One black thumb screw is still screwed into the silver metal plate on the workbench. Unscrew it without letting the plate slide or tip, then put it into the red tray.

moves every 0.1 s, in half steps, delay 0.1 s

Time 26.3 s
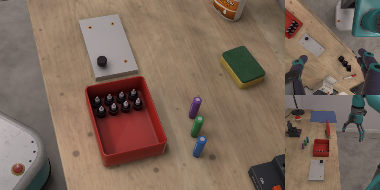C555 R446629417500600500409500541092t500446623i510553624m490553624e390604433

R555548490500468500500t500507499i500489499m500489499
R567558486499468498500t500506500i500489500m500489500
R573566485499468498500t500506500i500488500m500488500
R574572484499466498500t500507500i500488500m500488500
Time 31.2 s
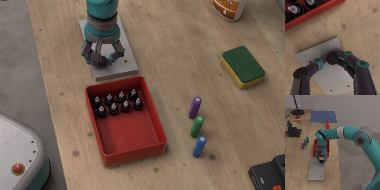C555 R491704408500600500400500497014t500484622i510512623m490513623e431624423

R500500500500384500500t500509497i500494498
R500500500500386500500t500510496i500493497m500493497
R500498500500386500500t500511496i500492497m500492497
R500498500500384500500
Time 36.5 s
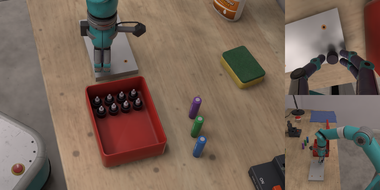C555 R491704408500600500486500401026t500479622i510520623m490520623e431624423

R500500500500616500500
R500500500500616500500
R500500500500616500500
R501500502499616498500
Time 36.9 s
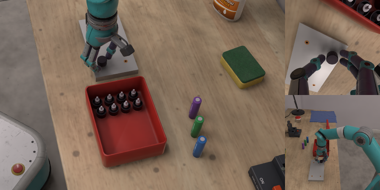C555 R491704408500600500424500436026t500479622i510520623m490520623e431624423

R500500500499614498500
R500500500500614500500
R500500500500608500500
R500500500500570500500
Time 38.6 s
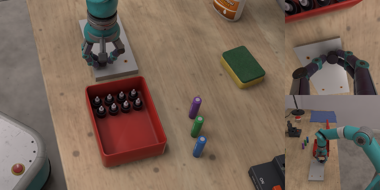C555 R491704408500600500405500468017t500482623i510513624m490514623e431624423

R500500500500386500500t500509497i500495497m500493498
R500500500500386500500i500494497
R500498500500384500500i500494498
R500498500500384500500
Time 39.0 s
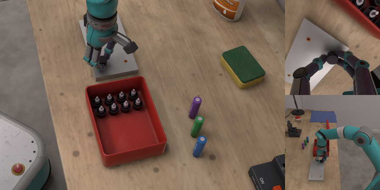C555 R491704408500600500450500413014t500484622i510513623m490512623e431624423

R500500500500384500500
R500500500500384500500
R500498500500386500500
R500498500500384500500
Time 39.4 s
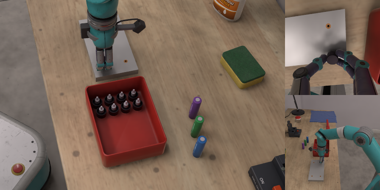C555 R491704408500600500531500405014t500484622i510513623m490512623e431624423

R500500500500384500500
R500500500500384500500
R501500502500386500500
R500498500500384500500
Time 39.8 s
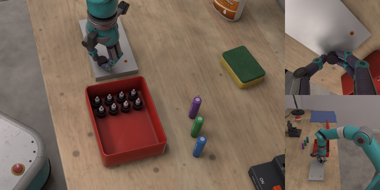C555 R491704408500600500595500468014t500484622i510513623m490512623e431624423

R500498500500384500500
R500500500500386500500
R500500500500386500500
R500500500500384500500
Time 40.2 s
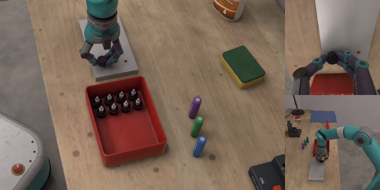C555 R491704408500600500588500548014t500484622i510513623m490512623e431624423

R500500500500384500500
R500500500498384501500
R500500500498384501500
R500500500500384500500
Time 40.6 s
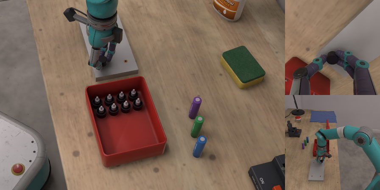C555 R491704408500600500533500594014t500484622i510513623m490512623e431624423

R500500500500386500500
R500500500500386500500
R500500500498392501500t500507498i500495498m500493498
R500500500498430501500
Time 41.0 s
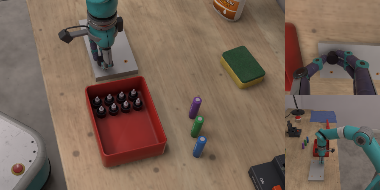C555 R491704408500600500444500583014t500484622i510513623m490512623e431624423

hold
R500500500500496500500t500506498i500496499m500494498
Rt500505498i500497499m500495498
Rt500504499i500498499m500496499
R500500500500502500500t500501500i500499500m500499500
R500500500500506500500t500499500i500501500m500501500
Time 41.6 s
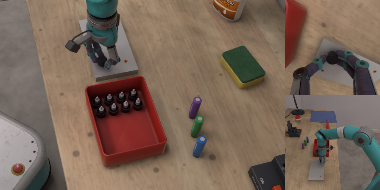C555 R491704408500600500428500570015t500483622i510513623m490512623e431624423

R500500500500516500500t500498500i500502500m500502500
R500500500500532500500t500497500i500503500m500503500
R500500500500566500500t500496500i500505500m500504500
R500500500500596500500i500505500m500506500
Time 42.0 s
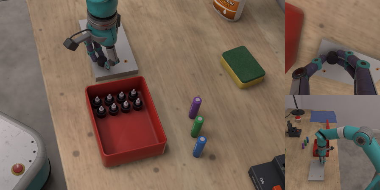C555 R491704408500600500437500578019t500481623i510515623m490514623e431624423

R500500500500610500500t500499500i500504500
R500500500500614500500
R500500500500616500500
R500500500502616499500
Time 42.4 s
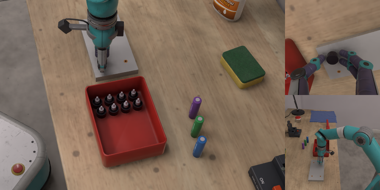C555 R491704408500600500517500599027t500479623i510520623m490520623e431624423

R500500500502616499500
R500500500500616500500
R500500500500614500500
R500498500500614500500
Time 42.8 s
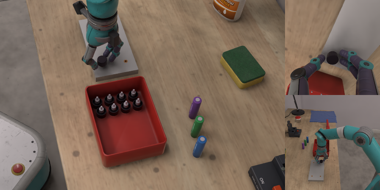C555 R491704408500600500584500554027t500479623i510520623m490520623e431624423

R500498500500616500500
R500500500500616500500
R500500500500614500500
R500500500499614498500
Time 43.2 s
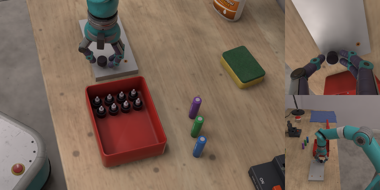C555 R491704408500600500599500484027t500479623i510520623m490520623e431624423

R500500500499614498500
R498500501500616500500
R500500500500616500500
R500500500500614500500
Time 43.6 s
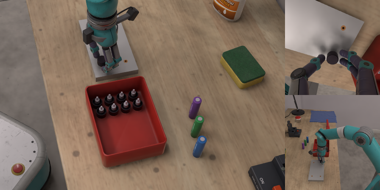C555 R491704408500600500546500411027t500479623i510520623m490520623e431624423

R500500500500614500500
R500500500500616500500
R500500500500616500500
R501500502500616500500
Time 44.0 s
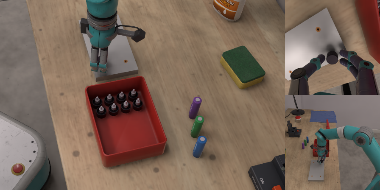C555 R491704408500600500466500406027t500479623i510520623m490520623e431624423

R500500500500616500500
R500500500500614500500
R500500500500614500500
R500498500500616500500
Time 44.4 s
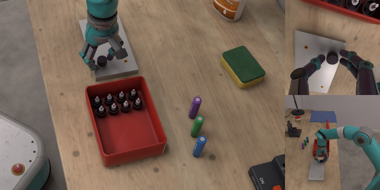C555 R491704408500600500412500452027t500479623i510520623m490520623e431624423

R500498500500616500500
R500500500500606500500
R501500502500568500500
hold
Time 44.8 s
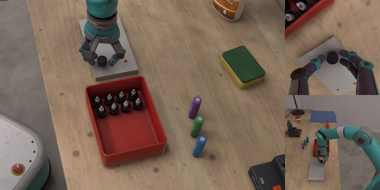C555 R491704408500600500407500537027t500479623i510520623m490520623e431624423

R500500500500506500500
hold
hold
R500500500500496500500t500505500i500495500m500496500
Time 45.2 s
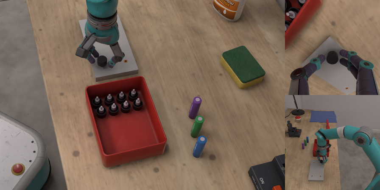C555 R491703408500600500409500542027t500479623i510520623m490520623e431624423

R500500500500492500500t500506500i500494500m500495500
R500500500500484500500t500506500m500495500
R500500500500468500500i500494500m500495500
R500500500500434500500t500501499i500494500m500495500
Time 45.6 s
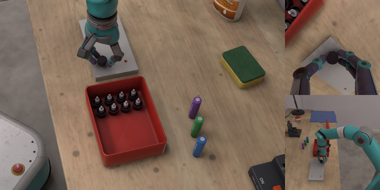C555 R491704408500600500406500534018t500483623i510515623m490516623e431624423

R498500501498404501500i500494500m500495500
R501500502498390501500t500504499i500498499m500499500
R501500502500386500500t500509498i500497498m500497499
R500500500500384500500t500511497i500495497m500496498
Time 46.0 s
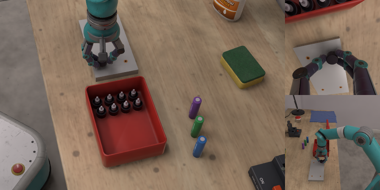C555 R491703408500600500405500468016t500483623i510513624m490513624e431624423

R500500500500384500500
R500500500500384500500i500494498
R500500500500384500500t500508497
R498500501500384500500m500495498
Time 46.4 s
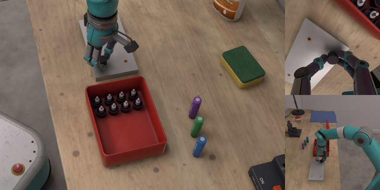C555 R491704408500600500461500408014t500485623i510513623m490513623e431624423

R500500500500386500500
R499500498500386500500
R499500498500384500500
R500500500500384500500
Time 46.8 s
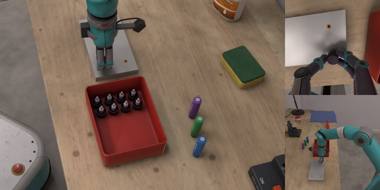C555 R491704408500600500541500409014t500484623i510513624m490513623e431624423

R500500500500384500500
R500500500500386500500
R500500500500386500500
R500500500498384501500
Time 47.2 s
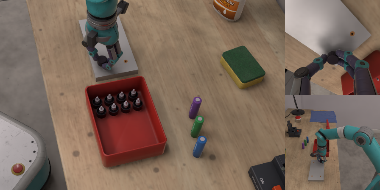C555 R491704408500600500595500468014t500485623i510513624m490513623e431624423

R502500499498384501500
R502500499500384500500
R500500500501384502500
R500500500500384500500
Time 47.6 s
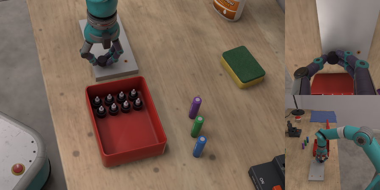C555 R491704408500600500587500549014t500484623i510513624m490513623e431624423

R500500500500386500500
R500500500500386500500
R501500502498384501500
R501500502498384501500
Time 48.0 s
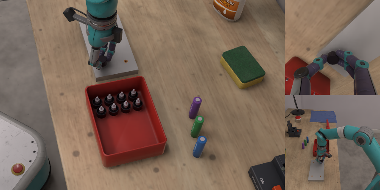C555 R491704408500600500533500594014t500485623i510513624m490513623e431624423

R501500502500384500500
R500500500501386502500
R500500500500392500500
R501500502500430500500
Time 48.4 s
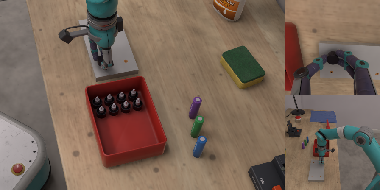C555 R491703408500600500452500588014t500484623i510513623m490513623e431624423

hold
R498500501500496500500
hold
hold
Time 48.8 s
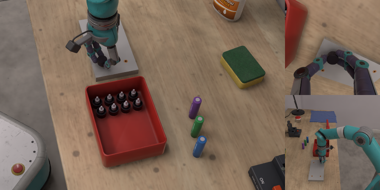C555 R491703408500600500428500569014t500484623i510513623m490513623e431624423

R501500502500502500500t500506498i500495498m500497499
R501500502500506500500t500502500i500498500m500499500
R501500502500516500500t500499500i500501500m500501500
R500500500500532500500t500498500i500502500m500502500
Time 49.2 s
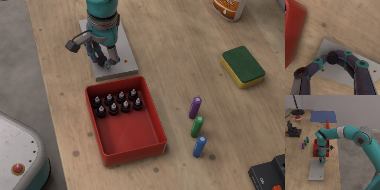C555 R491703408500600500430500571015t500483623i510513624m490513623e431624423

R500500500500566500500t500497500i500504500m500504500
R500500500500596500500t500496500i500505500m500505500
R500500500500612500500t500496500i500506500m500505500
R500500500500616500500t500498499
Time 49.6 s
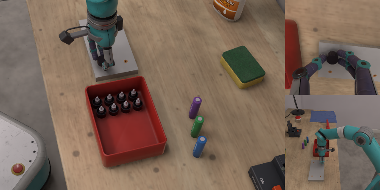C555 R491703408500600500475500597023t500480623i510517624m490517623e431624423

R500500500500616500500
R500500500500616500500
R500500500500614500500
R500500500500614500500
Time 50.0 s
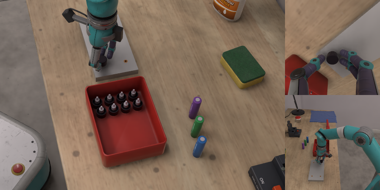C555 R491703408500600500546500589027t500479622i510520624m490520623e431624423

R500500500500616500500
R500500500500616500500
R500500500499616498500
R500500500499616498500
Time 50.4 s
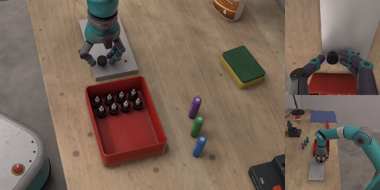C555 R491704408500600500599500516027t500479622i510521624m490520623e431624423

R500498500502616499500
R500498500502614499500
R500500500500616500500
R500500500500616500500
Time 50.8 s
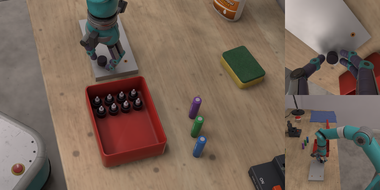C555 R491703408500600500584500446027t500479622i510521624m490520623e431624423

R500500500500616500500
R500500500500614500500
R499500502500614500500
R501500502500616500500
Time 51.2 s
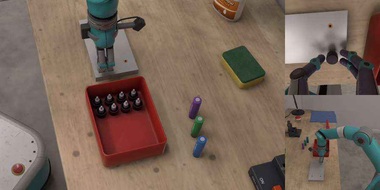C555 R491703408500600500507500400027t500479622i510521624m490520623e431624423

R500500500500616500500
R500500500500616500500
R500500500500616500500
R500500500498616501500
